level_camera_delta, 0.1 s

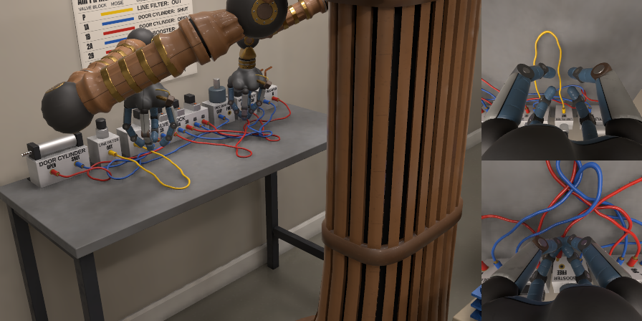R -10 710 2049, -5 100 6, -99 -6 9, 0, tips 0 -4 177, 10 6 180, -1 13 176, -13 -2 174. L -282 626 1613, 0 100 0, -5 0 -100, 42, tips 0 31 179, 30 0 179, 0 -31 179, -31 0 179. Base. Camera 766, -2 40 92, 100 4 0

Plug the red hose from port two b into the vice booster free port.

R489506510499496499500t500523484i462494470m501470478r526502482 L500500500t500500500i500500500m500499501r500500500 B500500500
